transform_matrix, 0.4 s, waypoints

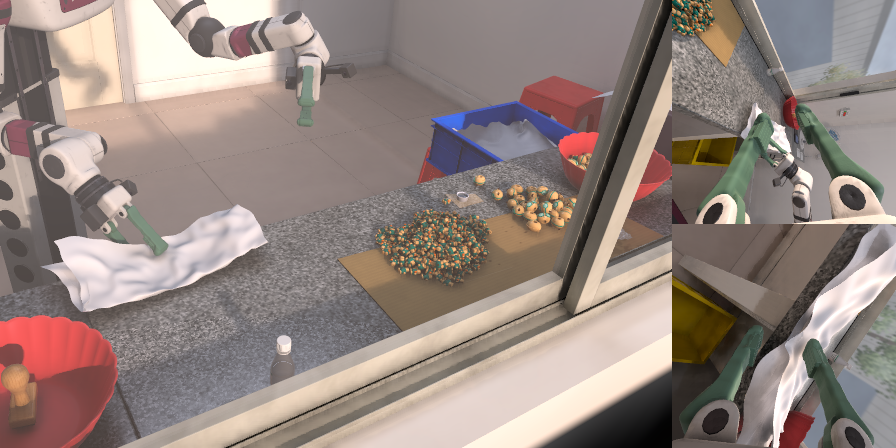R 371 -326 752, 73 -13 -67, 66 -13 74, 52. L 576 -59 949, 22 -95 -21, 5 -20 98, 30. Camera 845 -1125 1433, -15 82 -56, 97 23 8
right matrix: 0.185 0.656 0.732 0.371 0.983 -0.127 -0.134 -0.326 0.005 0.744 -0.668 0.752; gripper: 0.052
left matrix: 0.974 0.048 0.223 0.576 0.228 -0.202 -0.953 -0.059 0.000 0.978 -0.207 0.949; gripper: 0.030

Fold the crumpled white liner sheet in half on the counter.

right matrix: 0.189 0.656 0.730 0.361 0.982 -0.126 -0.140 -0.322 0.000 0.744 -0.668 0.742
left matrix: 0.974 0.047 0.223 0.576 0.227 -0.202 -0.953 -0.059 0.000 0.978 -0.207 0.949
